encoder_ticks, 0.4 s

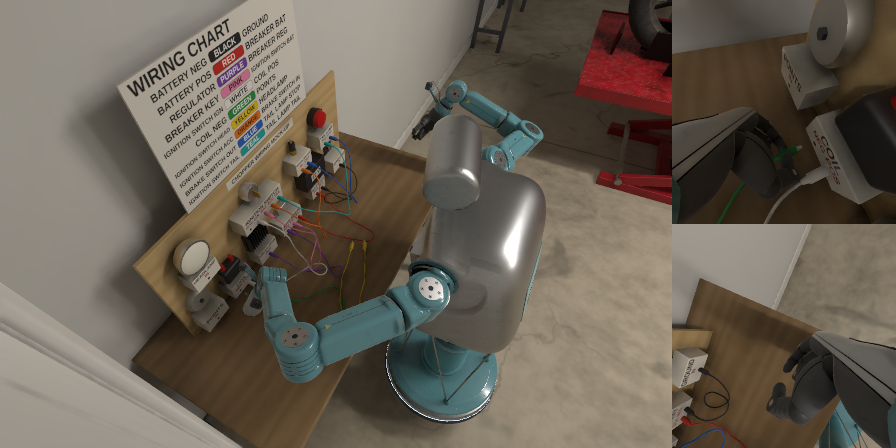R joints 146 116 -116 113 -81 86 -71, 393 -457 967, 44 80 -41, 9 -49 -87, 10, tips 17 29 107, 18 65 108, 7 43 74. L joints 113 59 -122 104 -117 57 -13, 591 333 850, 54 -46 -71, 1 -84 55, 1, tips 19 -35 106, 19 -57 107, 7 -45 63. Torso joints 228. Base. Camera 15 678 1927, 35 -52 -78, -87 -49 -6
3708,3367,729,3330,1126,3024,1242,10,17,29,107,18,65,108,7,43,74,3333,2716,661,3231,714,2697,1896,1,19,-35,106,19,-57,107,7,-45,63,228,0,0,2048

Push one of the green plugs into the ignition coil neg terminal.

3708,3367,729,3329,1127,3024,1242,10,18,29,106,17,65,108,7,43,74,3330,2710,663,3221,716,2696,1894,0,19,-37,105,19,-54,106,7,-45,64,228,0,0,2048
